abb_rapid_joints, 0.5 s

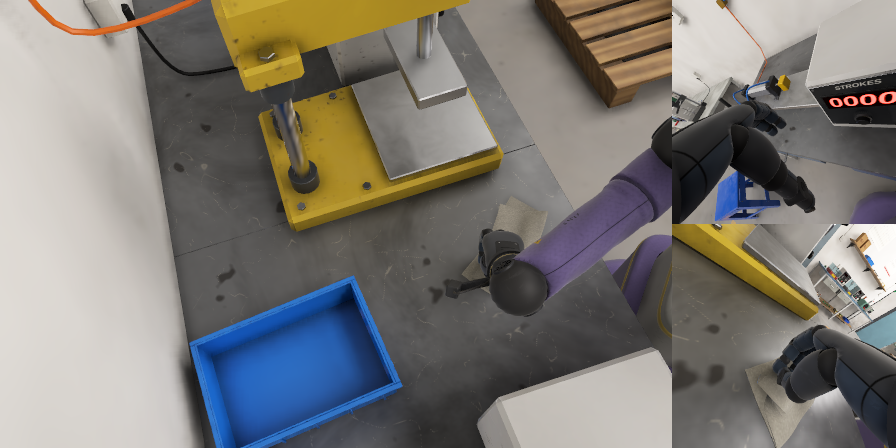R joints 4 0 27 83 -30 -111 129, 235 -447 14, -3 -1 -100, -94 -34 3, 0, tips 18 44 98, 26 48 102, 7 48 102. L joints 32 1 -65 110 -1 -109 65, 353 -41 226, -8 0 -100, -100 0 8, 83, tips 17 11 104, 26 -92 107, 7 -92 107. Torso joints 499. Camera 618 -421 868, -35 -30 -89, -48 87 -11
T_ROB_R: MoveAbsJ [4.2,0.1,26.9,82.7,-30.4,-111.3,128.7], vmax, fine, tool0;
T_ROB_R: g_MoveTo 0.0;
T_ROB_R: Set_thumb [17.7,43.7,98.3];
T_ROB_R: Set_index [26.3,47.7,102.3];
T_ROB_R: Set_middle [7.2,47.8,102.3];
T_ROB_L: MoveAbsJ [32.3,0.7,-65.1,110.1,-1.4,-108.6,64.8], vmax, fine, tool0;
T_ROB_L: g_MoveTo 82.6;
T_ROB_L: Set_thumb [16.8,10.8,104.2];
T_ROB_L: Set_index [26.3,-91.8,106.5];
T_ROB_L: Set_middle [7.2,-91.8,106.5];
Set_torso [499.0];

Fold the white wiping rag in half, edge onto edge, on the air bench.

T_ROB_R: MoveAbsJ [4.2,0.1,26.7,82.5,-30.7,-111.3,128.9], vmax, fine, tool0;
T_ROB_R: Set_thumb [16.6,35.4,105.9];
T_ROB_R: Set_index [26.3,47.1,106.5];
T_ROB_R: Set_middle [7.2,47.1,106.5];
